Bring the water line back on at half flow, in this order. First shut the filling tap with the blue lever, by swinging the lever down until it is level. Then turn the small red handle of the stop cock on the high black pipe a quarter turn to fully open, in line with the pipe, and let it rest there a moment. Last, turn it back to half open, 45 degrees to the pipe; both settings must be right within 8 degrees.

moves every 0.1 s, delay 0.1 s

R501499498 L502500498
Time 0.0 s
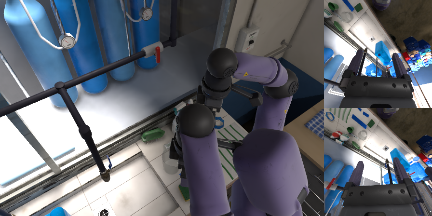C552 R530635348500600500480500402068e577616360 L513635310500600500480500402068e524616262

R501502499499502500500
R499507499496506501500e498507511
R497513501493510502500e499512517
R495519503490514503500
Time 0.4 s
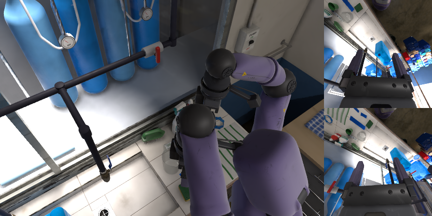C552 R529638348499600496474495404068e577618362 L513635310500600500480500402068e524616263

R492523504487518503500
R490526504485521503500
R488528504483522503500
R486528504483522504500
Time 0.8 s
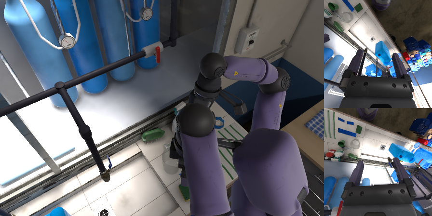C552 R525649351491597476448475418068e579625371 L513635310500600500480500402068e524616263

R484528505483521504500
R483528505482521504500
R481528506482521503500 L501500497
R480527507482521503500e502534515
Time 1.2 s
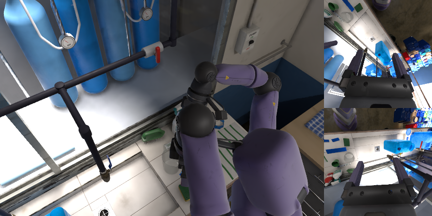C552 R517662354474586456428452450068e581639380 L513635310500600500480500402068e524616262

R478527506481521503500e502531511
R476527505481520503500e502524507
R475527506481520503500
R474527507481520503500
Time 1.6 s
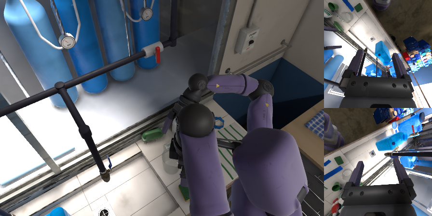C552 R506675358456569443420441491068e582652386 L513635310500600500480500402068e524616262

R472527508480519502500
R470527508479519502500
R467527508479519501500
R466527507479518500500
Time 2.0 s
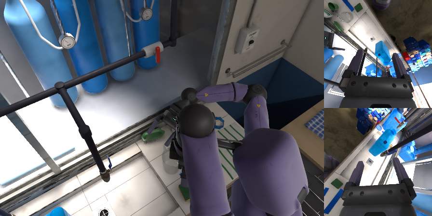C552 R492687361437548439425443533068e579659388 L513635310500600500480500402068e524616262

R464526506479517499500
R462526505479517497500
R461526502478516495500
R460525499478515492500
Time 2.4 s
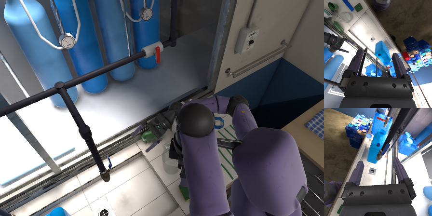C552 R474700364424530443435463567068e569676388 L513635310500600500480500402068e524616262

R463521496482513490500
R469517494486511489500
R478511494490507489500
R488506495494504492500
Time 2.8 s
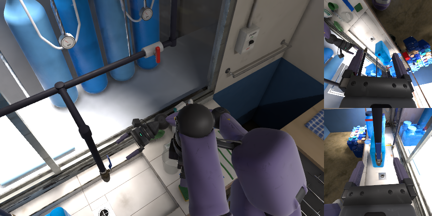C552 R458709362419528449445493583068e554687384 L512635310500600500480500402068e524616262

R495502497498503496500
R500500499500502498500
R502499499
hold
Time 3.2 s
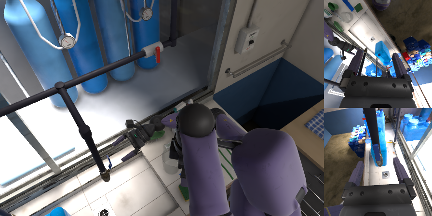C552 R456710361419531450447500585068e550687383 L513635310500600500480500402068e524616262

hold
hold
hold
R503499497
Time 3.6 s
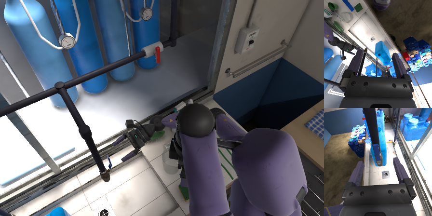C552 R456710361419531450448500585068e550687383 L513635310500600500480500402068e524616262

hold
hold
R502498497
hold
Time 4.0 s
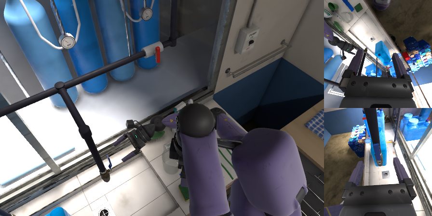C552 R456710361419531450448500585068e551687383 L513635310500600500480500402068e524616262

R500499497500500500482
R494501493
R486503488500500501470
R481504485
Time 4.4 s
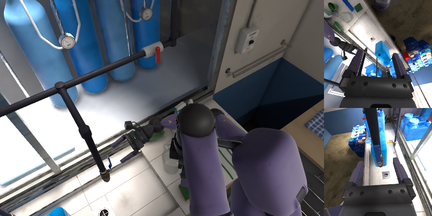C552 R455710359419532450447500585067e549687382 L513635310500600500480500402068e524616262

R481505484500500500480
R485504486
R490503490500500500468
R496501494
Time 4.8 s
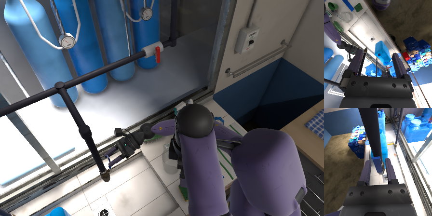C552 R445713353419531450447500585025e541690377 L512635310500600500480500402068e524616262

R500499496
R502499496503500502500
R503499493507500505500
R505500490511501507500
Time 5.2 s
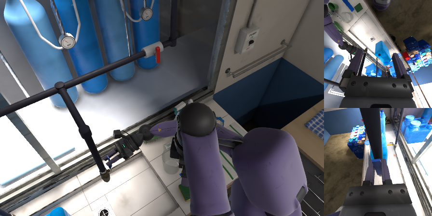C552 R445713352419531450447496585015e539691376 L513635310500600500480500402068e524616262

R507501488514501509500
R508502487516500510500
R508503487516499510500
R507504487516499510500
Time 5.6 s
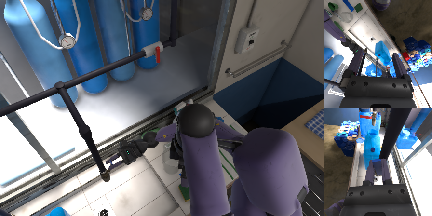C552 R447714348414528458450470582015e542690378 L513635310500600500480500402068e524616262

R507504486517499510500
R506505487516500510500
R506506489516500510500
R506507489517500510500
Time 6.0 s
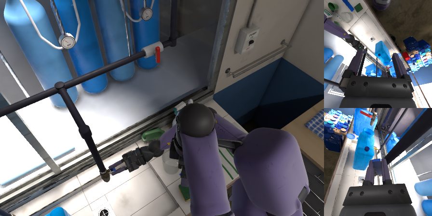C552 R450716344409523464458444571015e540682380 L512635310500600500480500402068e524616262

R506508489517500510500
R505508490516499510500
R504509491516499510500
R504510491517500510500
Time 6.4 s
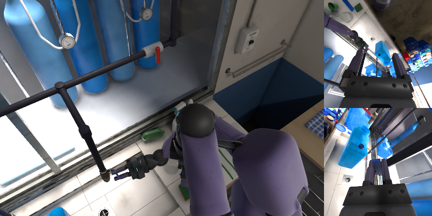C552 R452720341407517469467425557015e539682379 L513635310500600500480500402068e524616262

R504510492516500510500
R503510493516500510500
R502511494516500510500
R502511494516500510500
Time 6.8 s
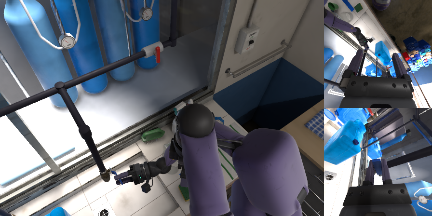C552 R454725339404508472483407533015e537686376 L513635310500600500480500402068e524616262

R501511495516500510500
R501511496516500509500
R500510497514500508500
R500507497511501507500
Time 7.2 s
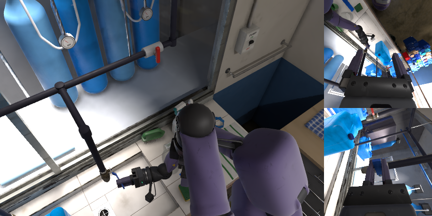C552 R455730337404500473498401510015e535692373 L513635310500600500480500402068e524616262

R500504498507501504500
R500502498504500502500
R500501498503500501531
hold
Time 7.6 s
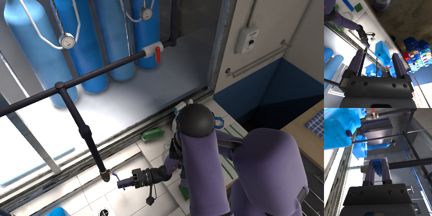C552 R455732337404496473503400502015e534694371 L513635310500600500480500402068e524616262

hold
R501500499
hold
hold
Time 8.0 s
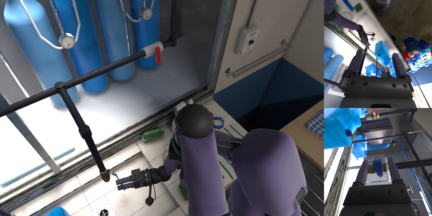C552 R454732337404497473503400501046e534694371 L512635310500600500480500402068e524616262

hold
hold
hold
hold
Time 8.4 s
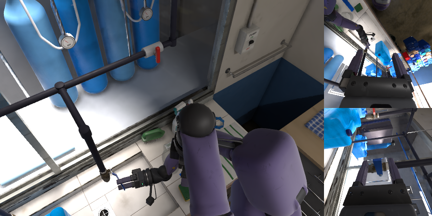C552 R455732337404496473503400501046e535694371 L513635310500600500480500402068e524616262

R507499499500500501522
R513498502499501501500
R516494508494504501500
R517489514488508503500
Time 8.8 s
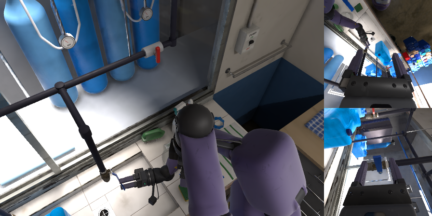C552 R458732339403495475504400503057e536694372 L512635310500600500480500402068e524616262

R520481522482511504500e514496511
R524474530479513505500e519491515
R526468535480514506500
R526465537481513506500
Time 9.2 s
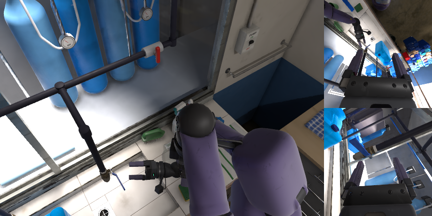C552 R467723351401486495512405528068e544692378 L513635310500600500480500402068e524616262

R526463538481512506500
R525461539482512507500
R524460540484512507500
R523459540484512506500
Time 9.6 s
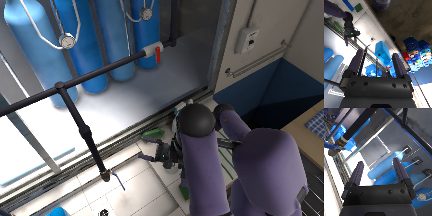C552 R478707369404480518527418550068e558684386 L513635310500600500480500402068e524616262

R523459540484512506500
R523459540485512507500
R522459541485511507500
R521459541485511507500
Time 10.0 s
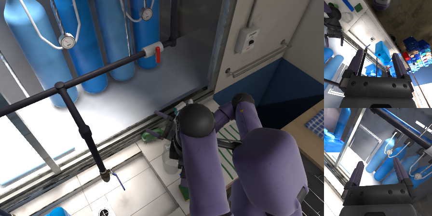C552 R487691385410479537541432561068e573672389 L513635310500600500480500402068e524616262

R521459540484512507500
R520460540484512508500e524490494
R519461541484512508500e520496494
R517463541482513509500e512496495
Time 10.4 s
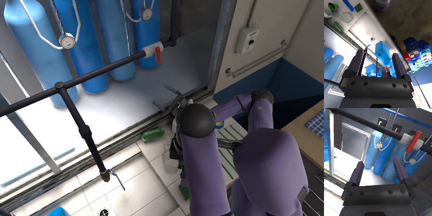C552 R497672407422482560560456566068e586664386 L513635310500600500480500402068e524616262

R514467539481513510500e502497499
R511471535481513510500e494501502
R507479527482512510500
R503488519485510508500
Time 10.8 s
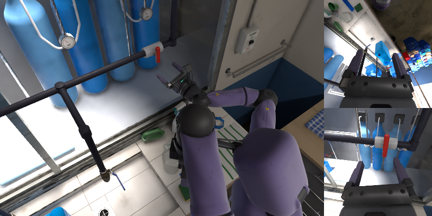C552 R502658424437492577577485562068e589663385 L513635310500600500480500402068e524616262

R501493511489507506500
R500497504493505504500
R501499500
hold
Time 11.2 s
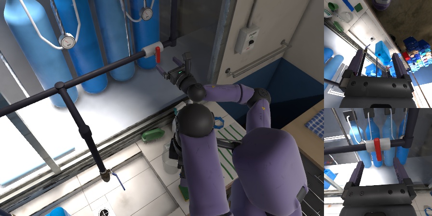C552 R501656429445500583583500555068e584664387 L512635310500600500480500402068e524616262

hold
hold
R495499507500500500482
R489499515500500500470
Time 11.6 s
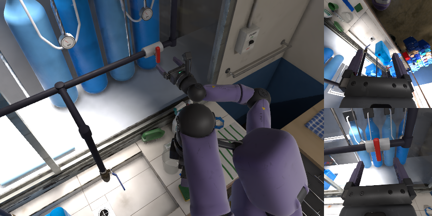C552 R502656430445500583583500555068e584664387 L513635310500600500480500402068e524616262

R487499518
R487499518501500500474
R490498514
R494498508500500500468
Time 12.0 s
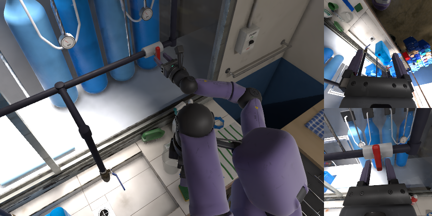C552 R495656439445500584584500555032e577665388 L512635310500600500480500402068e524616262

R499498503
R501498499500500501500
R501498499498500504500
R501498499494500510500
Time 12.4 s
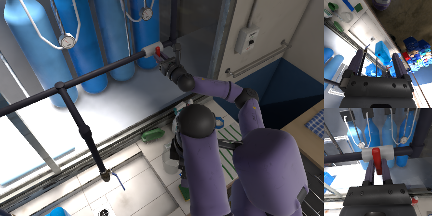C552 R494656441445500583583501555016e574666389 L513635310500600500480500402068e524616262

R501498499489500518500
R501498499483500526500
R501498499479500534500
R500498499476500537500
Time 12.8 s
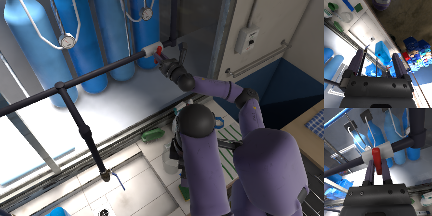C552 R494656441445500583578537551016e574666389 L513635310500600500480500402068e524616262

R500498498475500539500
R500498498475500539500
R500498498476500537500
R500498498478500534500
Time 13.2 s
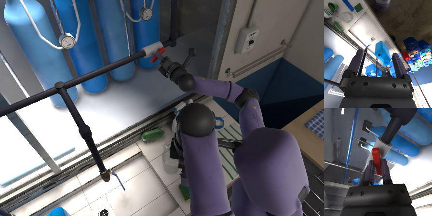C552 R494656441445500583541587527016e574666389 L513635310500600500480500402068e524616262

R500498498482500528500
R500498498487500521500
R500497498491500514500
R500497498495500509500
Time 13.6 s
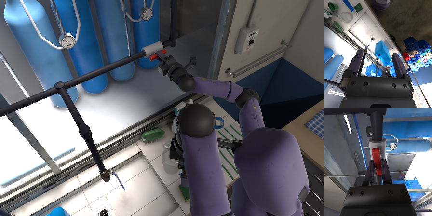C552 R494656441445500583506600504016e574666389 L513635310500600500480500402068e523616262

hold
R500497498499500502500
hold
hold
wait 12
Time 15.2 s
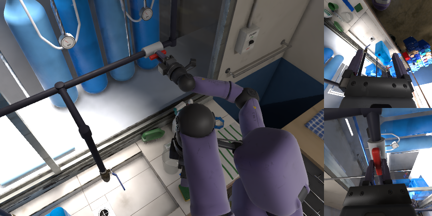C552 R494656441445500583501600500016e574666389 L513635310500600500480500402068e523616262

R500497498504500495500
R500497498509500487500
R500497498515500477500
R500497498520500471500
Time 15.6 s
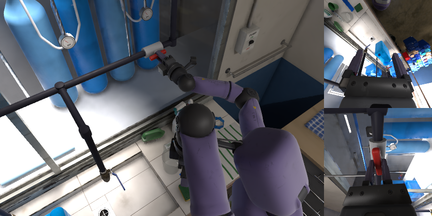C552 R494656441445500583514599509016e574666389 L513635310500600500480500402068e523616262

R500498498520500470500
R500498498519500472500
R500498498515500478500
R500498498510500485500
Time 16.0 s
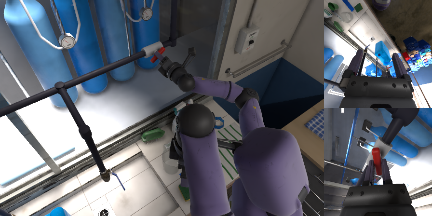C552 R494656441445500584552578534016e574666389 L513635310500600500480500402068e523616262

R500498498506500491500
R500498498504500495534
R500498498502500497500
R501498497
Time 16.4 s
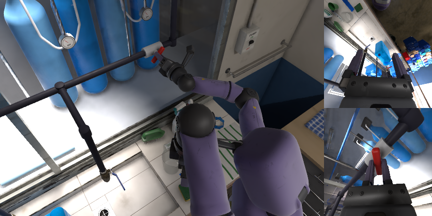C552 R494656441445500583560570540022e574666389 L513635310500600500480500402068e523616262

R502499497501500499500
hold
hold
hold
